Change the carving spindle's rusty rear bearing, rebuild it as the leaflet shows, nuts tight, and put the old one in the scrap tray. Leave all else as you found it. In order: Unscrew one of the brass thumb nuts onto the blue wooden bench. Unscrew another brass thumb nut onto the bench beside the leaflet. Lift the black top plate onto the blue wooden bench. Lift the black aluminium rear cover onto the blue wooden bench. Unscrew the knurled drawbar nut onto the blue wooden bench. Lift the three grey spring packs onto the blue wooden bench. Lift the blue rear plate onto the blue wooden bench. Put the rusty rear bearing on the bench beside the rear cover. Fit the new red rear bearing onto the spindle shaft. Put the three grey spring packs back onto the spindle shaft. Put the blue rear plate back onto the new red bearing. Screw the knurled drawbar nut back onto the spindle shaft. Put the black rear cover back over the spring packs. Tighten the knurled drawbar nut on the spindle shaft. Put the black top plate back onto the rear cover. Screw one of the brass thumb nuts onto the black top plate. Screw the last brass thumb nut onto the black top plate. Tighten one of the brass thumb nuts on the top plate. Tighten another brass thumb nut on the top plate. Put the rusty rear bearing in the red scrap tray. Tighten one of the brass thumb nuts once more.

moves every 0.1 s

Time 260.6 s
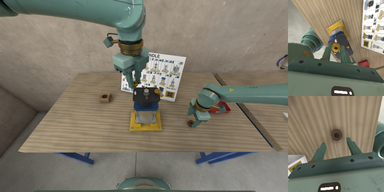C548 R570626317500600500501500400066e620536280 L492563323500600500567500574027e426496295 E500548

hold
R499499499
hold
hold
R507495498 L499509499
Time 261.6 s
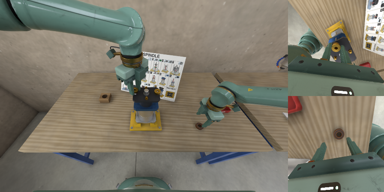C547 R582623315500600500501500400066e627535270 L492572323500600500567500574027e426501298 E500548

R504512499 L499508500
R501506500500499500500
hold
hold
R499500500
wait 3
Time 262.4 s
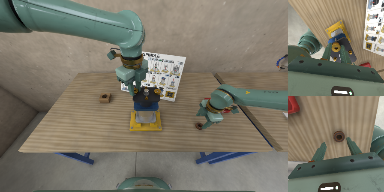C547 R582626315500600500501500400066e628537270 L492573323500600500567500574027e426501298 E500548

L499503499500523500500
L499503499500547500500
L499503500499556500500
L499503500500557500500
L499503500500557500500
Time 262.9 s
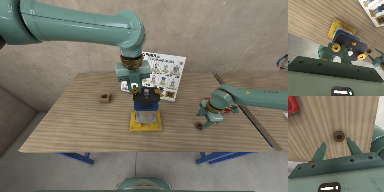C547 R582626315500600500501500400066e628537270 L492573323500600500600500509027e423510301 E500548

L499503500500557500500
L499503500500556500500
L500503500500556500500
L500503500500557500500e499526506
L500503500500557500500
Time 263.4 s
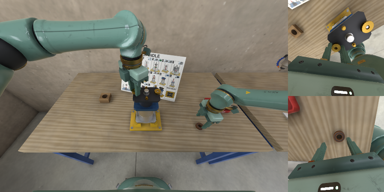C547 R582626315500600500501500400066e628537270 L492573323500600500557500418027e422521304 E500548

L500503499500556500500
L500503499500557500500e502527504
L500503499500557500500
L500503499500556500500
L500503499500556500500e504526502
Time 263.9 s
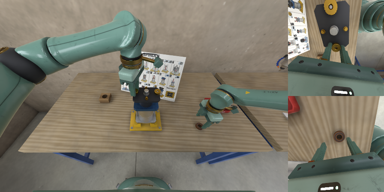C548 R582626315500600500501500400066e628537270 L492573323500600500457500410027e422534306 E500548

L500503498500556500500
L500502498500557500500
L500502498500557500500e501509500
L500502498500558500500e500501500
L499502498499556500500e500500500
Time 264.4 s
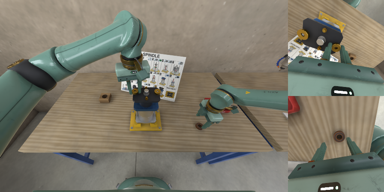C548 R582626315500600500501500400066e628537270 L492573323500600501400500492027e424540306 E500548

L499501498499556500500e500501500
L499501498500557500500e499501500
L499501498500557500500e499500500
L499501498500557500500e499500500
L498500498500557500500e499500500
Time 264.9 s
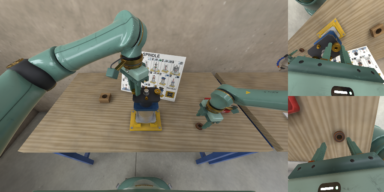C548 R582626315500600500501500400066e628537270 L492573323500600501442500582027e424540306 E500548

L498500498500557500500e500500500
L498500498500556500500
L498500499500553500500
L498500499500534500500
hold
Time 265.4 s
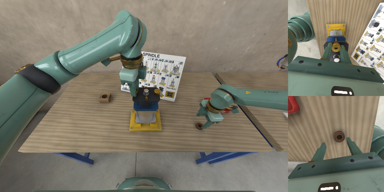C548 R582626315500600500501500400066e627537270 L492573323500600500529500596027e425544306 E500548

hold
hold
L498500499500500501510
L498500499500496501500
L499499499500477500500
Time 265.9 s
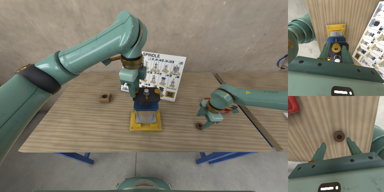C548 R582626315500600500501500400066e628537270 L492573323500600500529500596037e426543306 E500548

L500499500500456500500
L500499500500446500500
L500499500500445500500
L500499499500445500500
L500499499500445500500
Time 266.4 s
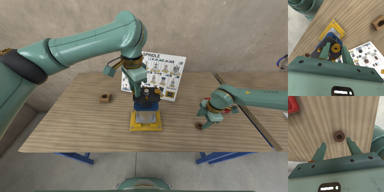C548 R582626315500600500501500400066e628537270 L492573323500600500440500580037e423532306 E500548

L500499499501444500500e496481497
L500499500501445500500
L500499500500445500500
L500499500500445500500
L500500499500445500500
